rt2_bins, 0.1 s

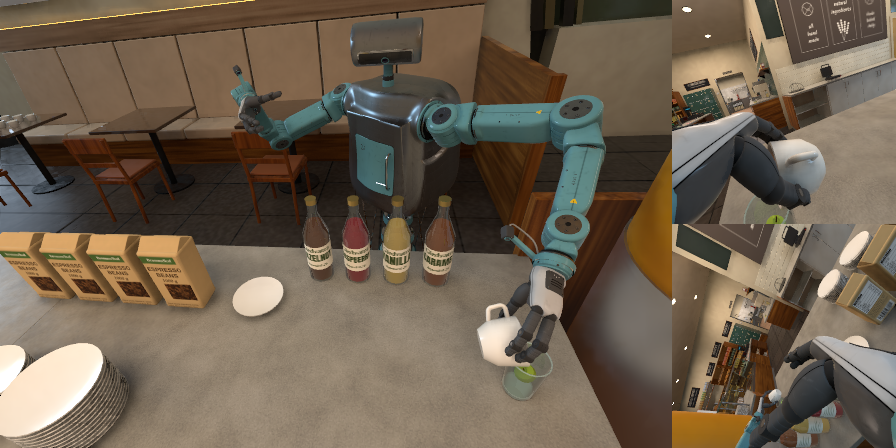R 476 -33 450, -34 92 17, 82 38 -43, 96, tips 15 -12 123, 21 106 124, 4 106 125. L 413 675 163, 55 -15 -82, -68 -65 -33, 70, tips 14 -5 125, 22 -89 126, 4 -92 125. Camera 826 798 685, -43 -69 -58, -80 59 -9

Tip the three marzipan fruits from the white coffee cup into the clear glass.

0 128 128 128 128 128 128 0 128 128 128 128 128 128 128 128 128 127 129 129 123 122 128 107 129 128 128 127 128 128 128 128 128
